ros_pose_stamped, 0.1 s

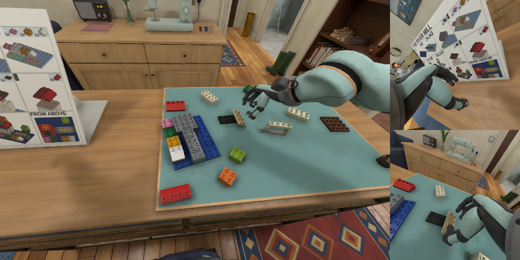R 539 -217 64, 2 45 -89, 99 -15 -5, 22, tips 14 16 90, 14 64 92, 5 37 63. L 437 320 152, 0 0 -100, -77 -64 0, 44, tips 12 -11 104, 18 -67 105, 3 -67 105. Base. Head -9 32. Camera 251 -13 344, 62 -13 -77, -14 -99 5
right_pose: {position: {x: 0.5387, y: -0.2169, z: 0.0645}, orientation: {x: -0.743, y: -0.628, z: -0.158, w: 0.170}}
right_gripper: {position: 0.0220}
right_thumb: {thumb_x: 0.0135, thumb_y: 0.0155, thumb_z: 0.0903}
right_index: {index_x: 0.0138, index_y: 0.0636, index_z: 0.0918}
right_middle: {middle_x: 0.0051, middle_y: 0.0367, middle_z: 0.0626}
left_pose: {position: {x: 0.4369, y: 0.3202, z: 0.1516}, orientation: {x: 0.905, y: -0.425, z: 0.000, w: 0.001}}
left_gripper: {position: 0.0441}
left_thumb: {thumb_x: 0.0121, thumb_y: -0.0105, thumb_z: 0.1045}
left_index: {index_x: 0.0181, index_y: -0.0675, index_z: 0.1054}
left_middle: {middle_x: 0.0031, middle_y: -0.0671, middle_z: 0.1051}
base: {forward: 0.0000, left: 0.0000, turn_left: 0.000}
head: {pan: -0.149, tilt: 0.551}

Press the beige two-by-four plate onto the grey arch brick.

right_pose: {position: {x: 0.5450, y: -0.2286, z: 0.0624}, orientation: {x: -0.706, y: -0.662, z: -0.173, w: 0.181}}
right_gripper: {position: 0.0219}
right_thumb: {thumb_x: 0.0136, thumb_y: 0.0153, thumb_z: 0.0903}
right_index: {index_x: 0.0133, index_y: 0.0633, index_z: 0.0917}
right_middle: {middle_x: 0.0051, middle_y: 0.0363, middle_z: 0.0629}
left_pose: {position: {x: 0.4369, y: 0.3203, z: 0.1516}, orientation: {x: 0.905, y: -0.425, z: 0.001, w: 0.001}}
left_gripper: {position: 0.0442}
left_thumb: {thumb_x: 0.0121, thumb_y: -0.0106, thumb_z: 0.1045}
left_index: {index_x: 0.0181, index_y: -0.0676, index_z: 0.1054}
left_middle: {middle_x: 0.0031, middle_y: -0.0672, middle_z: 0.1050}
